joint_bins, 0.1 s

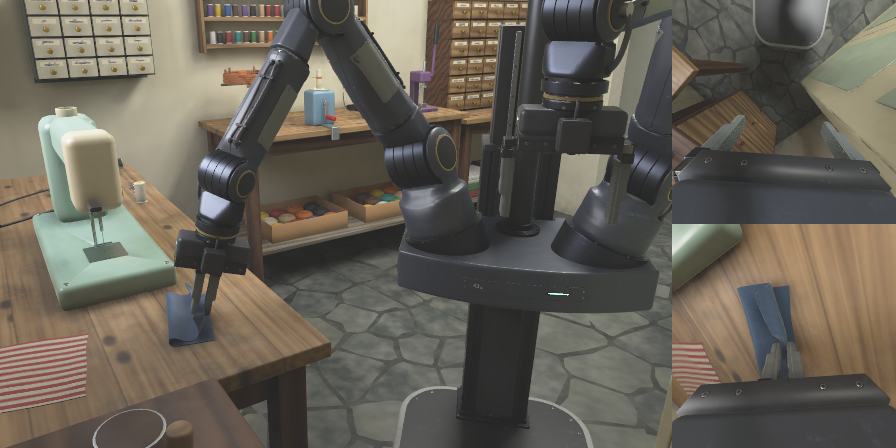R joints 27 25 -16 104 -30 27 -46, 384 -523 24, 12 -23 -97, -45 85 -26, 9. L joints -39 33 -5 78 -14 81 39, 446 -7 249, 0 0 -100, 0 100 0, 110. Torso joints 423. Camera 1128 -122 463, -91 -21 -34, -23 97 0

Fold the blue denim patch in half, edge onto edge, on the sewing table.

128 128 128 128 128 128 128 46 128 128 128 128 128 128 128 255 128
